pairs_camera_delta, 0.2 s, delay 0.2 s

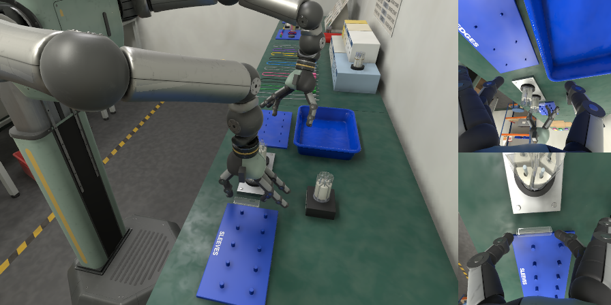R 46 109 757, 6 77 63, 97 10 -21, 70, tips 0 -46 145, 23 100 132, 0 42 147, -23 98 133. L 204 -118 954, -20 93 30, 80 33 -50, 105, tips 0 62 145, 23 -102 129, 0 -61 147, -23 -102 129. Base. Camera 568, -3 -81 -58

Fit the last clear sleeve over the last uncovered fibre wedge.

R: position x=+0 y=+11 z=+7 grip=+3 thumb thumb_x=+0 thumb_y=-1 thumb_z=+0 index index_x=+0 index_y=+3 index_z=-2 middle middle_x=+0 middle_y=+3 middle_z=+0 ring ring_x=+0 ring_y=+5 ring_z=-4 | L: position x=+0 y=+0 z=+0 grip=+1 thumb thumb_x=+0 thumb_y=+0 thumb_z=+0 index index_x=+0 index_y=+0 index_z=+0 middle middle_x=+0 middle_y=-1 middle_z=+0 ring ring_x=+0 ring_y=+0 ring_z=+0 | base forward=+0 left=+0 turn_left=+0.0
